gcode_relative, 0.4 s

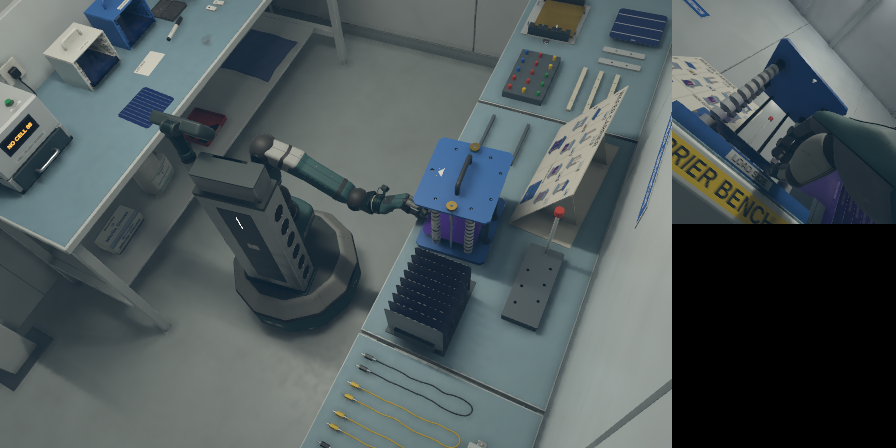R -8 -615 40, -12 -91 -39, -5 -38 92, 8, tips 15 35 124, 25 58 125, 6 58 124. Base. Camera -900 -901 1564, 44 30 -85, 34 -93 -16

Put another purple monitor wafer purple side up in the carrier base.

G91 G1 X2.7 Y-8.1 Z3.5 A0.0 B0.0 C0.0 S9.5
M100 (index) -0.8 1.6 1.0
M100 (middle) 0.1 0.6 1.3
